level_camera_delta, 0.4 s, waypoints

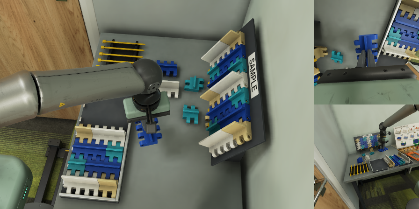R -23 763 417, 1 100 0, -97 1 -23, 5. Base. Camera 1695, 0 84 54, 100 0 0

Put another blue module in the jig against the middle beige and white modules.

R433484528499442501495 B500500500
